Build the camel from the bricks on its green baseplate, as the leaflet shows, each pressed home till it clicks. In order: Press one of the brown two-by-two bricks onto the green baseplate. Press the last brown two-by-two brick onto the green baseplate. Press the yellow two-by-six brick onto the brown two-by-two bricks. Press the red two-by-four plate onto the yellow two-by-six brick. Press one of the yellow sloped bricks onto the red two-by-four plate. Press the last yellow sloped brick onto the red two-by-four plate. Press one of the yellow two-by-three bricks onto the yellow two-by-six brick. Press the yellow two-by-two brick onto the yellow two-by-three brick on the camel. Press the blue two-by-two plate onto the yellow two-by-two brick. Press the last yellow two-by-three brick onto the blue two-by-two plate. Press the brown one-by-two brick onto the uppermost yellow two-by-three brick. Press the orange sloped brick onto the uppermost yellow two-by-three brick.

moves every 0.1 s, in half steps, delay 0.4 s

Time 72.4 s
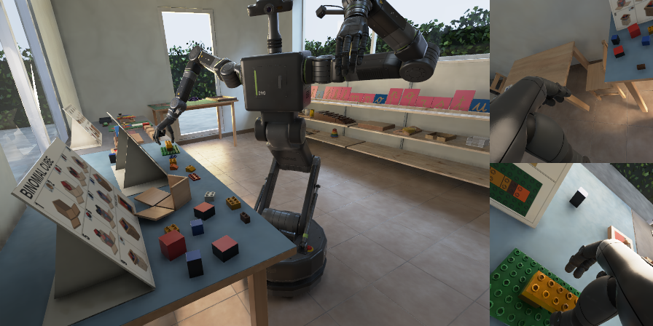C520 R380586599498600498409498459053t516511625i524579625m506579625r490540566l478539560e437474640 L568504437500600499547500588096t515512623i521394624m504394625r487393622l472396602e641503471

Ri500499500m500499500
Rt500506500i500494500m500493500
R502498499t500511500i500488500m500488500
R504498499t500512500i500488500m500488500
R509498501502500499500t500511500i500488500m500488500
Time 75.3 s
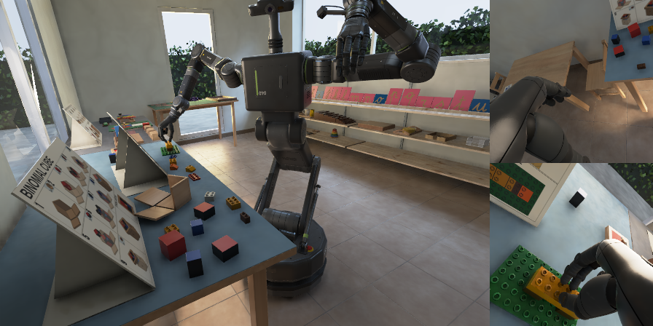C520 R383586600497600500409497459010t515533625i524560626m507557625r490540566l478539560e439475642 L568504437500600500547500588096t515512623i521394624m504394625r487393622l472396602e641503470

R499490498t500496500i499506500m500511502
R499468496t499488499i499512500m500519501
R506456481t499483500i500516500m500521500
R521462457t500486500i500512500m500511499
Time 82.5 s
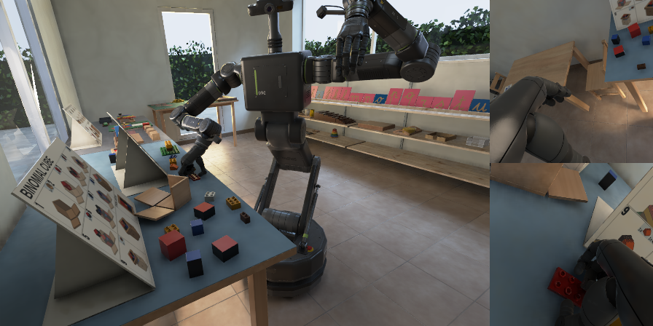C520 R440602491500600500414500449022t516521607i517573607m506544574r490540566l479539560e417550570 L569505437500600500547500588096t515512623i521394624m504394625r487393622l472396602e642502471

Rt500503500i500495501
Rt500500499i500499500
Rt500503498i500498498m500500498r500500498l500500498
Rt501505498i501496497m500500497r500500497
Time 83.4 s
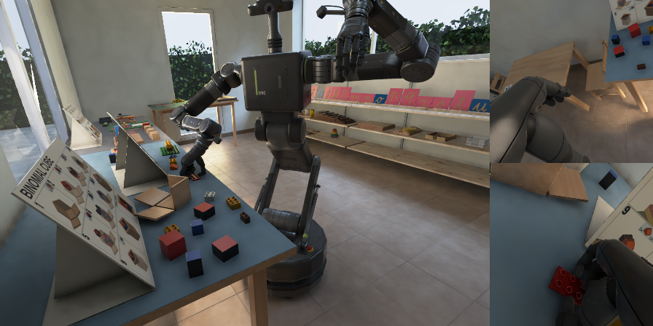C520 R440602491500600500414500449016t517525606i517567607m506544571r490540564l479539557e417550570 L569505437500600500547500588096t515512623i521394624m504394625r487393622l472396602e642502471

R489456517
R478448535500502500500t499503498m500500497r500501497l500501498
R460450569500504500500
R444456597500504500500e460430598
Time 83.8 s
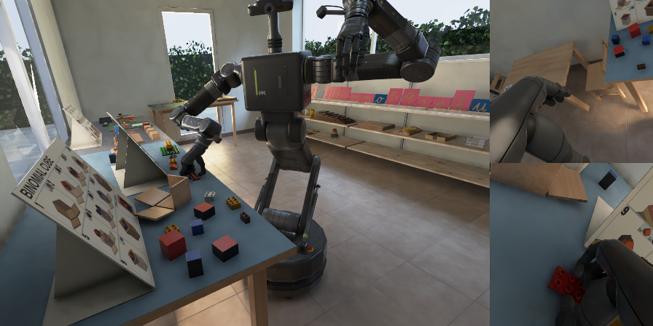C520 R440599492500600501414500448015t518525607i517567607m506544567r490540560l479540554e416550570 L569505437500600500547500588096t515512623i521394624m504394625r487393622l472396602e642502471

R438468614500504500500m500501498r500501498l500501498e461410621
R436476617500504500500e473396625
R436482617500506500500e486382625
R434484617502506499500r499502499
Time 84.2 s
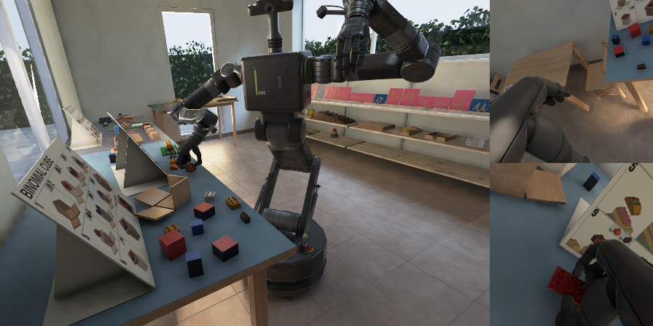C520 R433591503500600500413500450015t517525606i517567607m506544564r490541558l479540553e410541582 L569505437500600500547500588096t515512623i521394624m504394625r487393622l472396602e642502471

R436486617502506499500
R438486616500504500500
R438484616500504500500
R439480614500506500500
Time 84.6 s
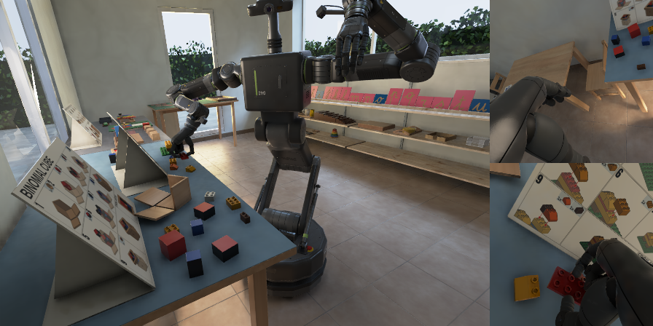C520 R421587526500600500412500453016t517525606i517568607m506545563r490542556l478541551e407519606 L568504437500600500547500588096t515512623i521394624m504394625r487393622l472396602e642503471

R439480614e560372547
R436484617500506500500e565388541
R439482618e567408536
R441480617502506499500e567424534
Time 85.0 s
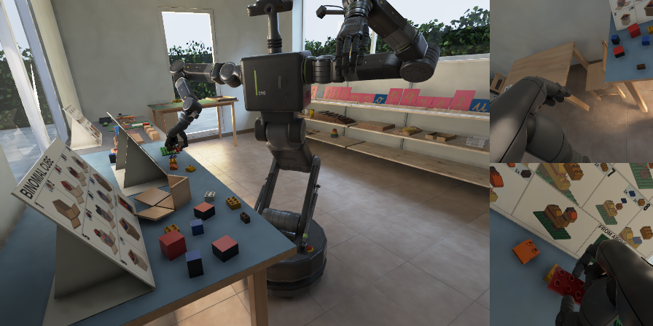C520 R408584551499600500410499457016t517525606i517568607m506545563r490543556l478541551e414488621 L568504437500600500547500588096t515512623i521394624m504394625r487393622l472396602e642503471

R441482617502506499500e564448538
R439488618e558470539
R438492621500504500500e552486541
R443498612500506500500
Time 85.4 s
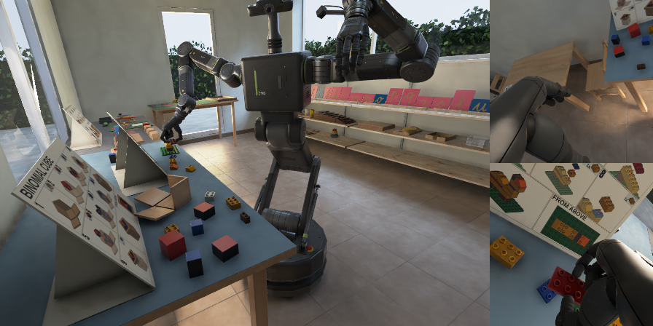C520 R397580575499600500409500460016t517525606i517568607m506545563r490543556l478541551e427469628 L568504437500600500547500588096t515512623i521394624m504394625r487393622l472396602e642502471

R453516592
R463532565
R479540532
R491534510
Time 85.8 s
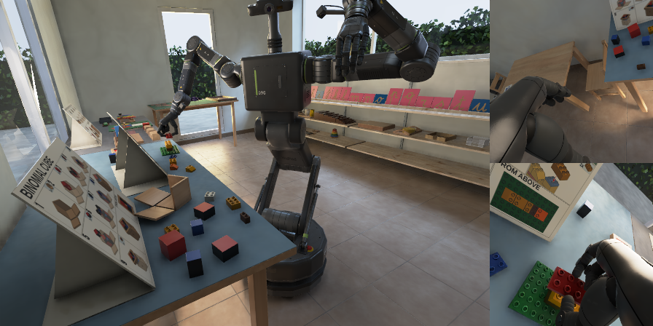C520 R387579595500600500407500462016t517525606i517568607m506545563r490543556l478541551e438466636 L569504437500600500547500588096t515512623i521394624m504394625r487393622l472396602e642502471

R497520497
hold
hold
hold
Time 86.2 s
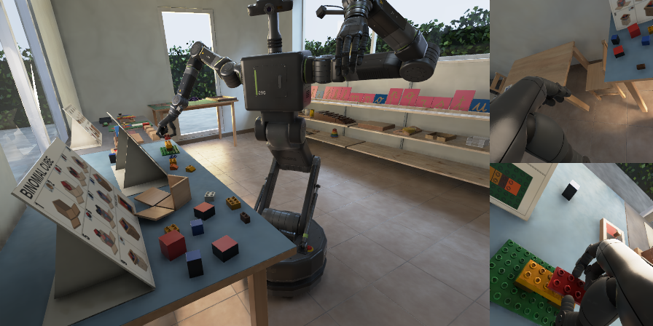C520 R382586604500600500407500463016t517525606i517568607m506545563r490543556l478541551e438473641 L568504437500600500547500588096t515512623i521394624m504394625r487393622l472396602e642502471

hold
hold
R501498496
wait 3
Rt500505498i501493497
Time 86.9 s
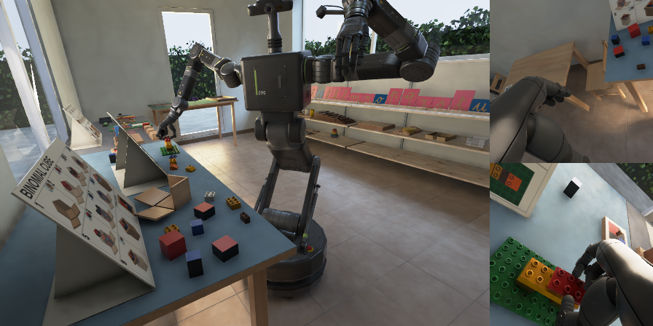C520 R382587604499600500407500463016t517525606i517568607m506545563r490543556l478541551e438474641 L568504437500600500547500588096t515512623i521394624m504394625r487393622l472396602e642502471

R499500498496500499500t500506498i501491497
R499500498490500497500t500507497
R497502499489498498500t501509497i502489496
R497500499487498498500
R497502499487498498500
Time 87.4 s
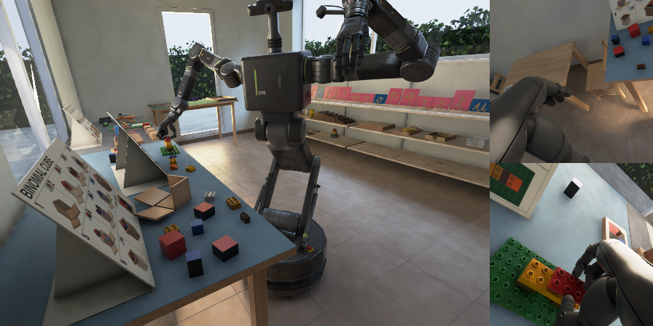C520 R382587604500600500407500463016t517525606i517568607m506545563r490543556l478541551e438474641 L568504437500600500547500588096t515512623i521394624m504394625r487393622l472396602e642502471

R499502498488498496500
R499506498493498498500
R499508498
R499510498
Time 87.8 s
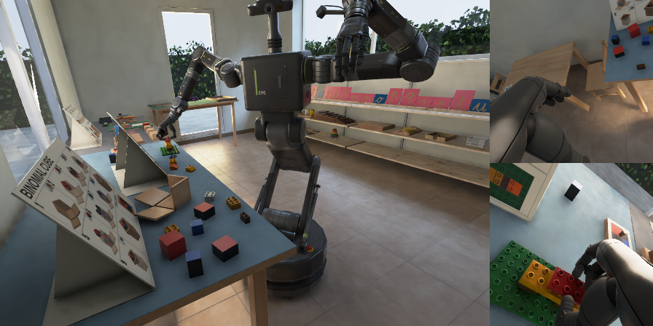C520 R381587604501600492407498462016t518525607i517567608m506545563r490543556l478541551e442479646 L568504437500600500547500588096t515512623i521394624m504394625r487393622l472396602e642502471

R499510498
R499512498
R499514498
R499516498
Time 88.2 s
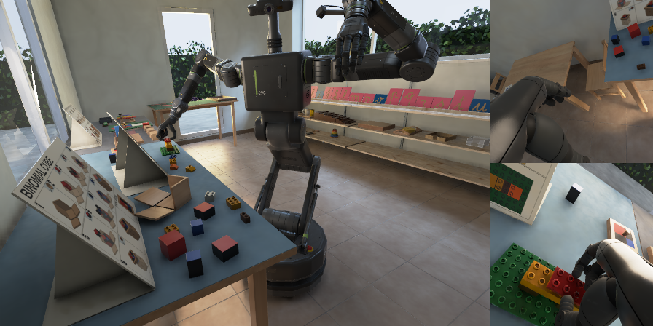C520 R381589603502599487408497462016t518525607i518567608m506545563r490543556l478541551e443482648 L568504437500600500547500588096t515512623i521394624m504394625r487393622l472396602e642502471

R499516498
R499518498
R499520498
R497498499
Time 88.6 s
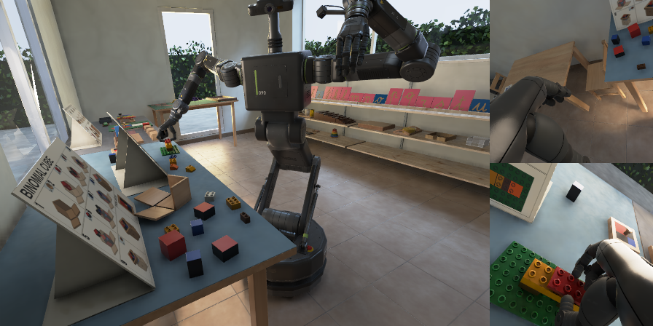C520 R381591603502599488408497462015t518525606i518566607m506545563r490543556l478541551e443484648 L569504437500600500547500588096t515512623i521394624m504394625r487393622l472396602e642502471

hold
hold
hold
hold
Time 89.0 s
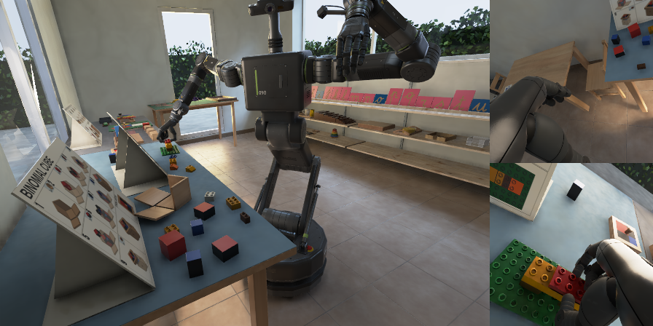C520 R382591604502599488408497462014t518526605i518567607m506545563r490543556l478541551e442485648 L569505437500600500547500588096t515512623i521394624m504394625r487393622l472396602e642502471

R499498498
hold
hold
hold
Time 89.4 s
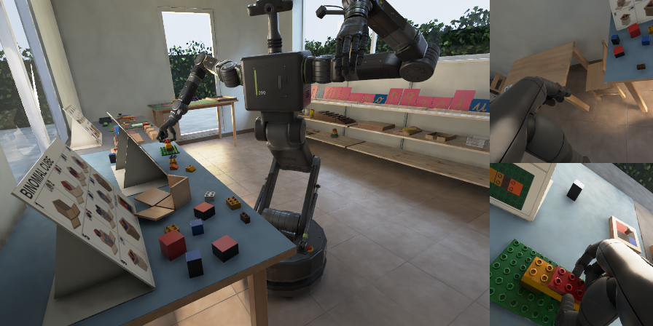C520 R381591603502599488408497461014t518526606i518567608m506545563r490543556l478541551e443484648 L568504437500600500547500588096t515512623i521394624m504394625r487393622l472396602e642502471

Rt500505499i501493498
Rt500501500i500499500
Rt500499500i500501500
Rt500498500i500501500
Rt500497500i500502500
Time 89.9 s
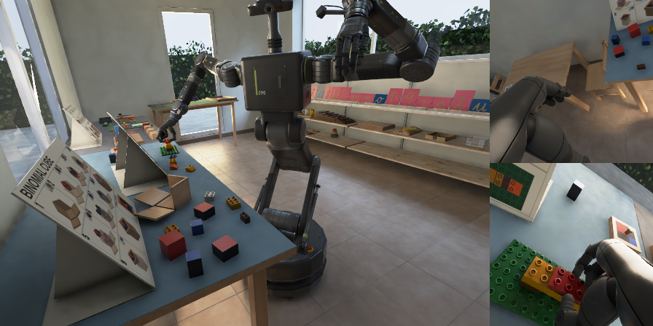C520 R381591603502599488408497461014t518526606i517567608m506545563r490543556l478541551e442484648 L568504437500600500547500588096t515512623i521394624m504394625r487393622l472396602e642502471

Rt500497500i500502500
Rt499493501i499508500m500499503r500498502l500499501
Rt498495500i499506499m500499507r500499504l500499503
Rm500498507r500498507l501497504
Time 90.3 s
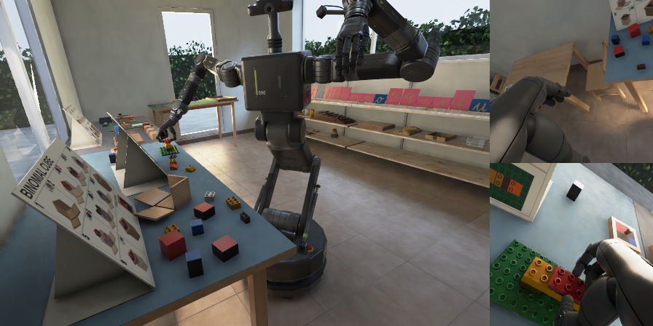C520 R381591603502599488408497462018t518524606i517569608m506545563r490543556l478541551e443484648 L568504437500600500547500588096t515512623i521394624m504394625r487393622l472396602e642502471

Rm500500506l501499505
R500494500m500500505r500500504
R501484497r500500502l501500503
R501474497503500501500r500500502l500500502
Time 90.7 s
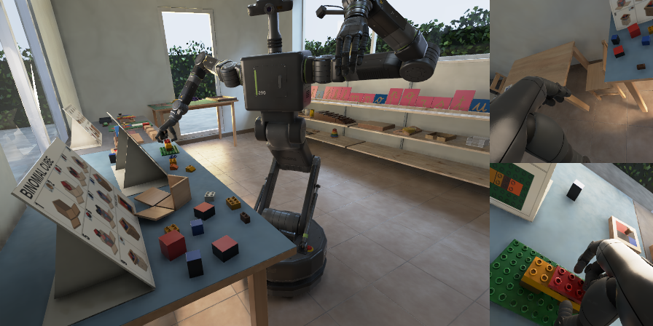C520 R381591603502599488408497462026t517518606i516576607m506543570r490541561l478539554e443484648 L568504437500600500547500588096t515512623i521394624m504394625r487393622l472396602e642502471

R501472496510500503500r500500502l500500502
R501478496514500504500r500500502
Rr500499501
hold
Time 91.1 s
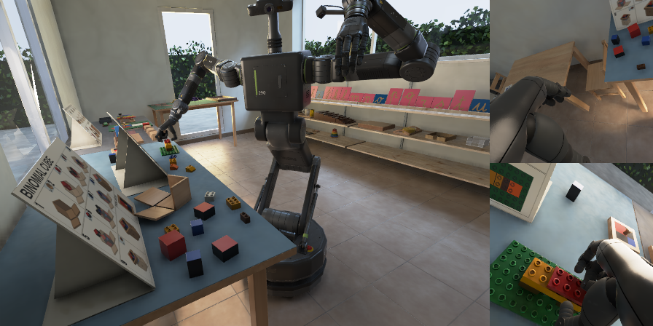C520 R381589603502599488408497462026t516518606i516576607m506543574r490541564l479539558e443482647 L568504437500600500547500588096t515512623i521394624m504394625r487393622l472396602e642502471

hold
hold
Rt500501500i500499500
R499498498506500500500t501507500i501493500
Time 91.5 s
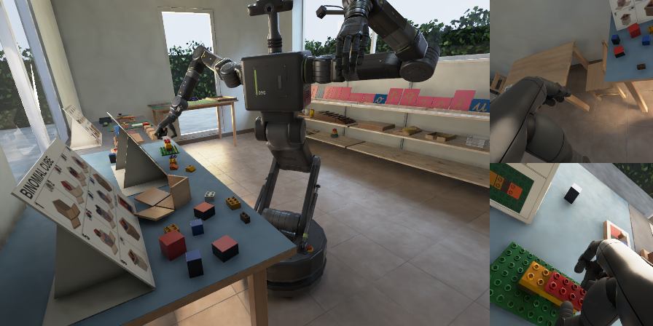C520 R381586603500600494408498461026t516518606i516576607m506543574r490540566l478539559e441476644 L568504437500600500547500588096t515512623i521394624m504394625r487393622l472396602e642502471

R499498496513500502500t501511500i501488500
R499502498513500502500t501510500i501488500
R497504503i501489500
R496506506t500503500i500495500
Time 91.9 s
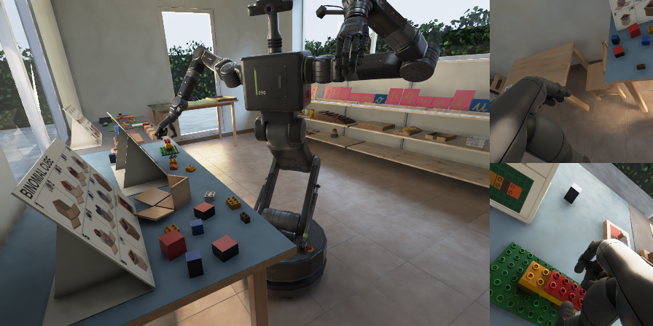C520 R381586604500600495408498461024t516520606i517574607m506543574r490540566l478539559e440476644 L568504437500600499547500588096t515512623i521394624m504394625r487393622l472396602e642502471

R498508505t500504500i500496500
R500510500t500501500i500499500
R501512496t500499499i501495499m500500499r500500499
R501514496t500502498i501493497m500500497r500500497l501500497
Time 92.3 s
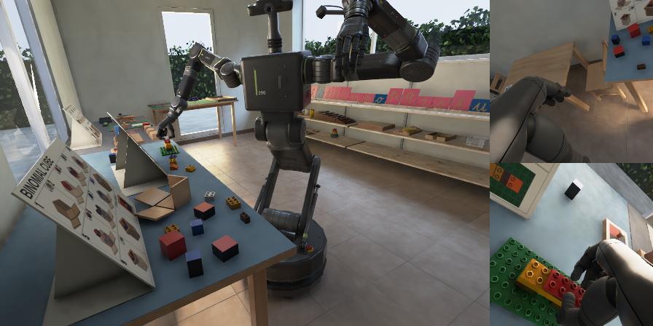C520 R381587604500600501408500461006t517530606i518560608m506543574r490540566l478539559e438474641 L568504437500600500547500588096t515512623i521394624m504394625r487393622l472396602e642502471

R499516498t501506498i502491496m500500497
R499518498i501494497m500500497r500500497
R499520498i500498499m500500497r500500497l501501498
R499520498t500498506i498508504m500500502r500500502l500500503
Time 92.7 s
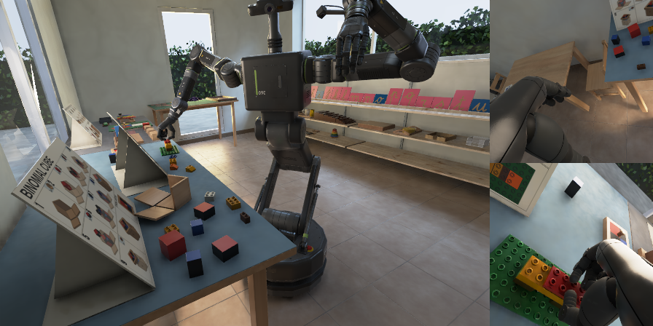C520 R381589605499600501408500462002t517532604i519556607m506543573r490540565l479539558e437476641 L569504437500600500547500588096t515512623i521394624m504394625r487393622l472396602e642502471

R499522496t500497506i498510505m500500505r500500502l500500503
R496500499t500496507i498511506
Rt500494508i497511506r500500502l500500501
Ri498511506l500500501
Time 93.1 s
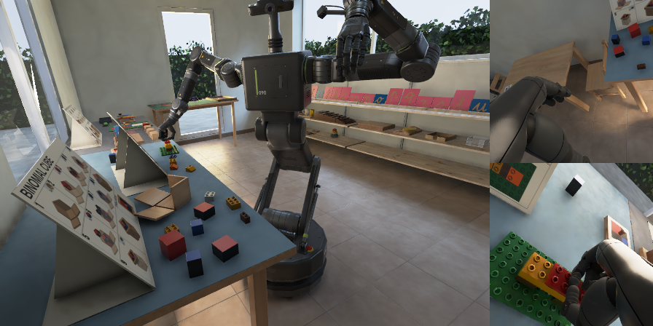C520 R381590605499600500408499462000t517538601i520551603m507543570r490540562l479540556e437478642 L569505437500600500547500588096t515512623i521394624m504394625r487393622l472396602e642502471

Rt500498502
Rt500501498
Ri498507504
R499490498t500496498i498513503
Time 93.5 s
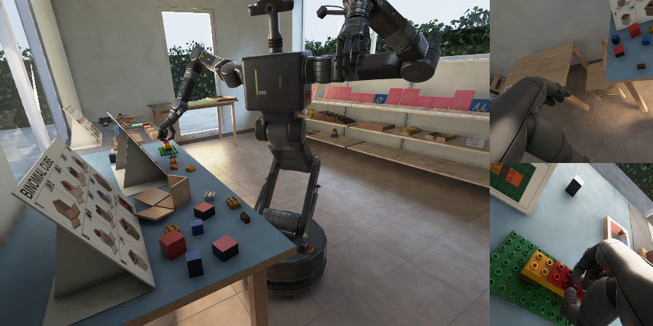C520 R381589605499600500408499461002t517534609i518558607m507543574r490540565l479539559e437477642 L568504437500600500547500588096t515512623i521394624m504394625r487393622l472396602e641502471

R497466499t499490499i497519502
R487446498500494500500t499485501i497521499
R470440498500486500500t498487501i499508498
R442444499500472500500i500499498
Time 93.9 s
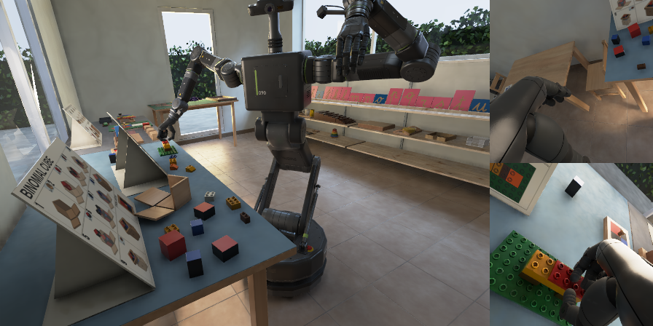C520 R381588605499600500408499461009t517532607i517568610m507543574r490540566l479539560e438477642 L569504437500600500547500588096t515512623i521394624m504394625r487393622l472396602e642502471

R415446497502460499500
R393446496500450500500t500499499
R387444496500446500500t501499499
R392442499500448500500i500499500e456554488
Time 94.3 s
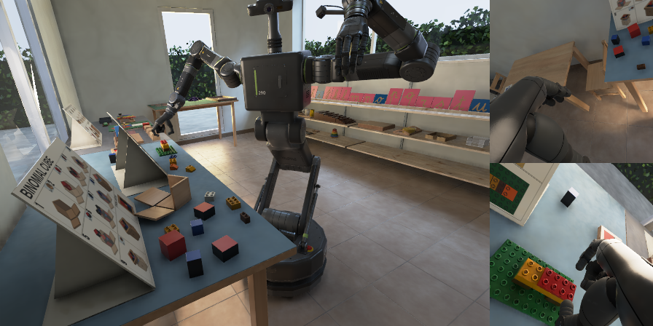C520 R373577605499600500413499450029t515517607i516579608m507543574r490540566l479539560e439470639 L569504437500600500547500588096t515512623i521394624m504394625r487393622l472396602e642502471

R405446501500454500500
R422454501500462500500
R439464500500470500500
R461478498500482500500
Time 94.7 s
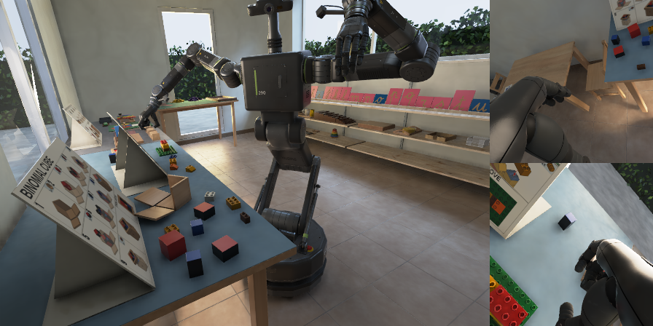C520 R354568605499600501433500426029t516517607i516578608m507543574r490540566l479539560e431476637 L568504437500600500547500588096t515512623i521394624m504394625r487393622l472396602e642502471

R482490498
hold
R501496497
hold
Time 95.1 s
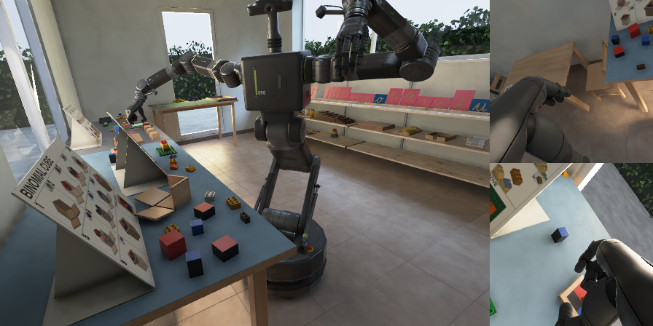C520 R342561605500600500450500413028t516517607i516577608m507543574r490540566l479539560e423485631 L568504437500600500547500588096t515512623i521394624m504394625r487393622l472396602e642502471

B500499501
B501496507
B502490518
B504482532
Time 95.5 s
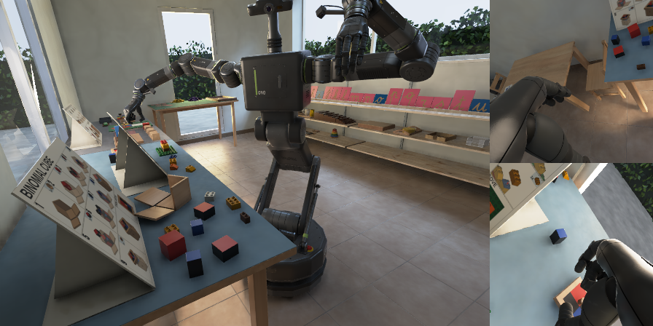C520 R341561605499600500450500413028t516517607i516577608m507543574r490540566l479539560e422486631 L568504437500600500547500588096t515512623i521394624m504394625r487393622l472396602e642502471

B506475544
B507468555
B509464564
B510460572
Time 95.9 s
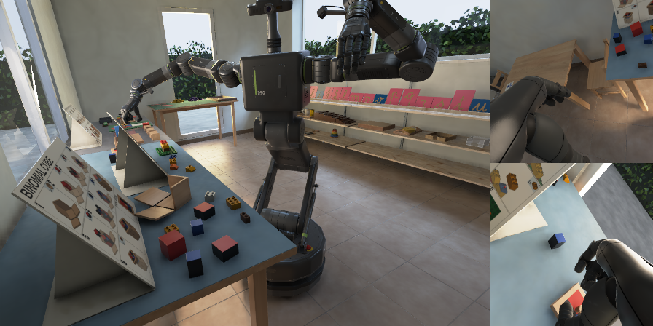C520 R336560597499600500454499411028t516517607i516577608m507543574r490540566l479539560e415486627 L571505440500600500543500590096t515512623i521394624m504394625r487393622l472396602e642502477

B511457577
B511455581
B512454583
B512455581
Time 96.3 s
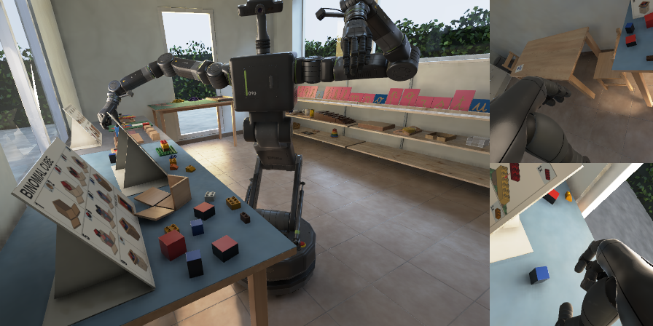C520 R318561565499600500471500404028t516517607i516577608m507543574r490540566l479539560e391486607 L577504451500600500526500596096t515512623i521394624m504394625r487393622l472396602e641502500

B512456577
B511459573
B509464565
B507469555
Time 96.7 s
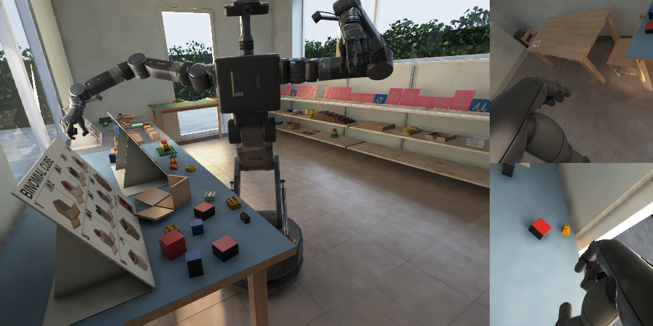C520 R304561518500600500493500400028t516517607i516577608m507543574r490540566l479539560e365486577 L581504467501600500503500600096t515512623i521394624m504394625r487393622l472396602e633502529

B506475545
B504482532
B502489520
hold
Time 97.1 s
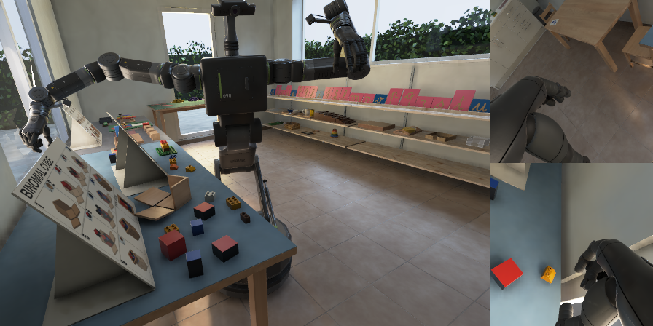C520 R300561474500600500514500401028t516517607i516577608m507543574r490540566l479539560e350485547 L583504481501600500483500598096t515512623i521394624m504394625r487393622l472396602e622502552

hold
hold
hold
hold
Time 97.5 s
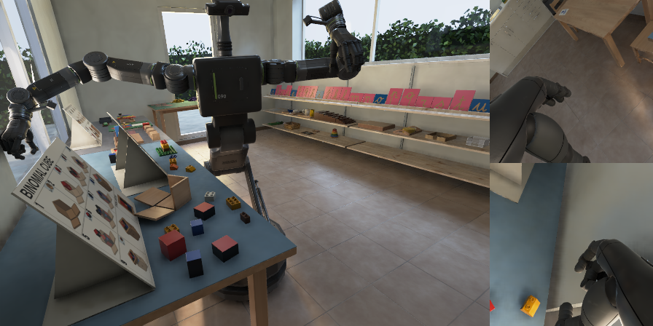C520 R301561464499600500519500402028t516517607i516577608m507543574r490540566l479539560e346485536 L583504485501600500478500597096t515512623i521394624m504394625r487393622l472396602e617502559

hold
hold
hold
R503512501
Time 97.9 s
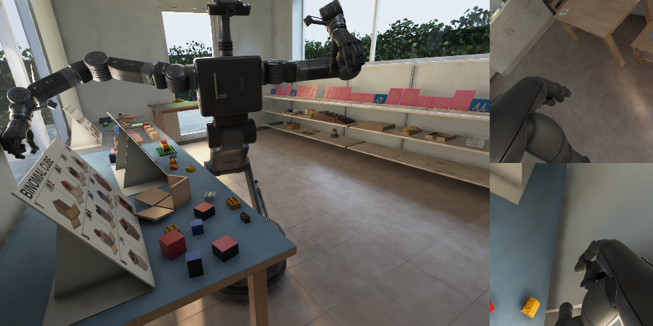C520 R302561464499600500519500402028t516517607i516577608m507543574r490540566l479539560e346486536 L583504485500600500478500598096t515512623i521394624m504394625r487393622l472396602e617502558

R500532506
R498566511500502500500
R494588515 L501500497
R497592510
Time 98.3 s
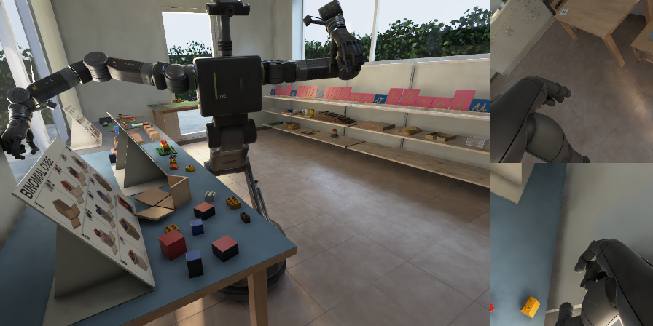C520 R301561464499600500519500402028t516517607i516577608m507543574r490540566l479539560e346486536 L583504485501600500478500598096t515512623i521394624m504394625r487393622l472396602e617502558

R499576504
R503550501501502502500
R504530501
R504514499
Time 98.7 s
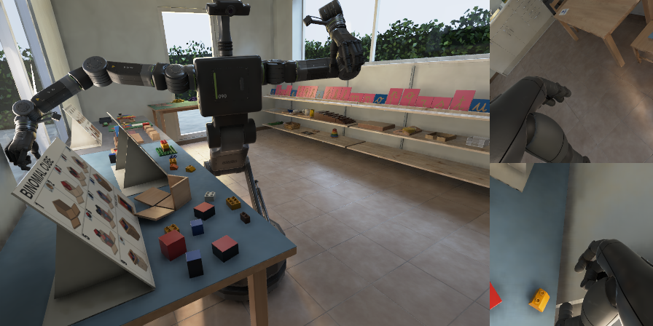C520 R300577467500600499518499402028t516517607i516577608m507543574r490540566l479539560e345493533 L583504485500600500478500598096t515512623i521394624m504394625r487393622l472396602e617502558

hold
hold
hold
hold
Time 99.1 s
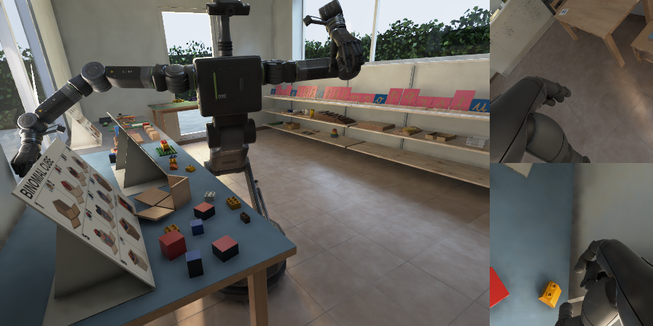C520 R301585467499600500517500402028t516517607i516577608m507543574r490540566l479539560e345496531 L583504485501600500478500598096t515512623i521394624m504394625r487393622l472396602e617502558

Rt500499501i500501501
Rt501495508i500507510m499501511
Rt502487515i502518516m498513534
Rt499478515i505523513m499544547
Rt498478508i506516506m501558536
Rt499486502i506506502m502547515
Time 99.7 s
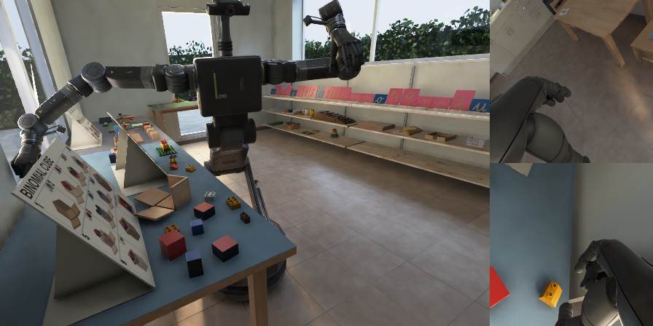C520 R300585467499600500517500401031t516515609i516580612m506543577r490540566l479539560e345496531 L583504485501600500478500598096t515512623i521394624m504394625r487393622l472396602e617502558

Rt499494499i504503500m501524502
Ri502502499m500509499
hold
hold
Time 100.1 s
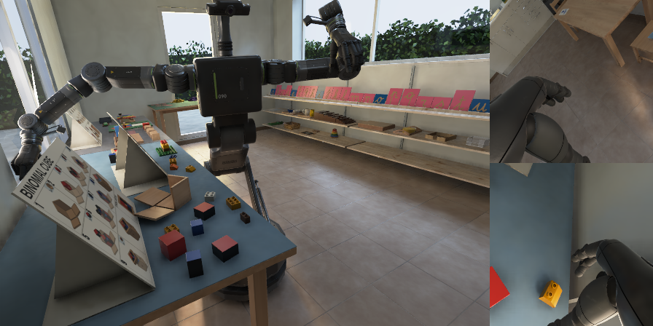C520 R300585467499600500517500401095t516490624i522604625m506598626r490540566l479539560e345496531 L583504485501600500478500598096t515512623i521394624m504394625r487393622l472396602e617502558

R504500499502502499500t500505501i500496500m500494500
R505502496502504499500t500510501i500491500m500488500
R507506496500506500500t500513501m500488500
R505510496500508500500t500513500i500495498m500488500
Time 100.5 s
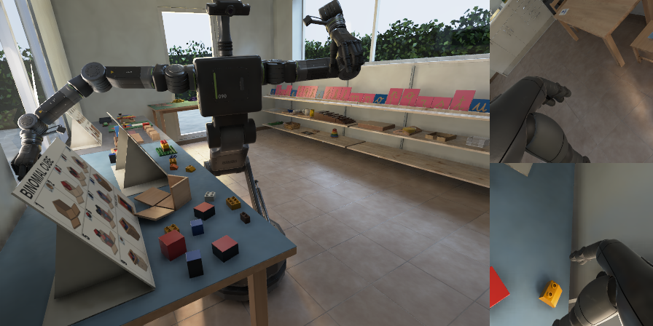C520 R300585467499600500517500401096t515488623i524602626m506607625r490540566l479539560e345496531 L583504485501600500478500598096t515512623i521394624m504394625r487393622l472396602e617502558

R503516497t500512500i500494499m500488500
R503522497500504500500t500512500i500490500m500488500
R502530495t500510500i500488500m500489500
R501536497t500504500i500495500m500495500
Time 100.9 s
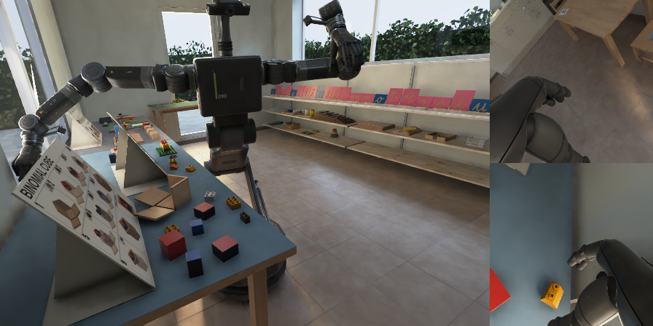C520 R301586467500600500514500401075t515502625i523592626m506593625r490540566l479539560e345496531 L583504485501600500478500598096t515512623i521394624m504394625r487393622l472396602e617502558

R501536497t500503500i500495500m500496500
R504530499t499500500i500499500m500499500
R502522499t500506499i500496499m500496499r500501499l500500499
R500514500t500501500i500499500m500499500r500501500l501500500
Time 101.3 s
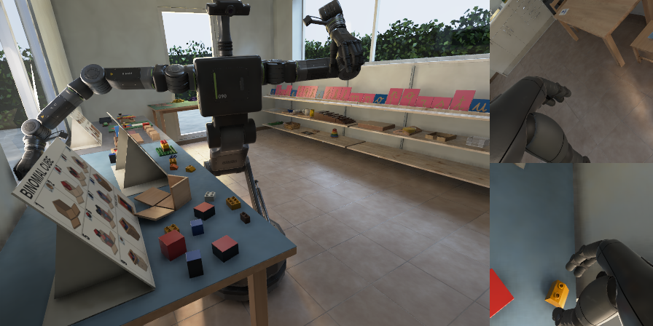C520 R301592466500600500512500401050t515514624i523580626m506579625r490540566l479539560e345499528 L583504485501600500478500598096t515512623i521394624m504394625r487393622l472396602e617502558

Rt500506500i500496500m500496500r500500499l500500499
Rt500499500i501500500m500501500r500500501l500500501
Rm500501500
Ri500502500
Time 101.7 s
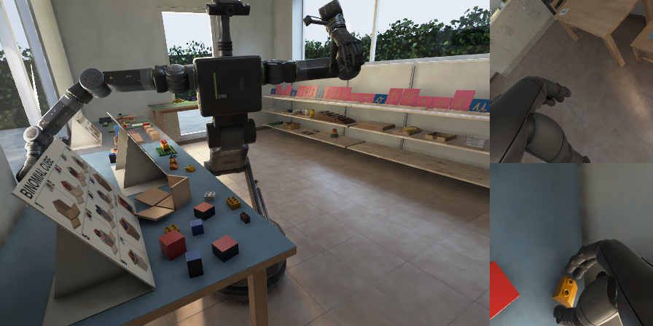C520 R301597466500600500512500401044t515518624i523577625m506576625r490540565l479539559e345503524 L583504485501600500478500598096t515512623i521394624m504394625r487393622l472396602e617502558

hold
hold
hold
R503498501
